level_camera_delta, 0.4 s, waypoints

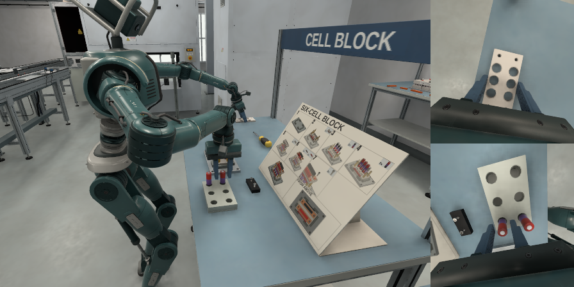R 24 427 677, 0 100 0, -98 0 -18, 34. L 177 469 1397, 37 93 7, 18 0 -98, 61. Base. Camera 484, 0 42 91, 100 1 0

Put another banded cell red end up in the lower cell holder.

R500501500500500500466 L500500500500501500491 B500500500
